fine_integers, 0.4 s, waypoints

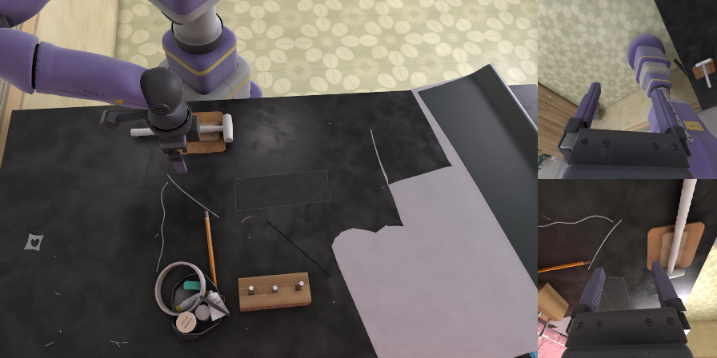R 237 -277 96, 0 0 -100, -71 70 1, 62. L 320 258 410, 0 0 -100, 0 -100 0, 68. Camera 548 -450 728, -22 34 -92, 77 64 5
23710,-27729,9584,12086,-28974,-89,6173,32019,25825,41035,31401,19,55,6800

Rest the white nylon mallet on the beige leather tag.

26181,-32594,10489,12111,-29033,-24,6573,32018,25826,41037,31396,19,55,6800
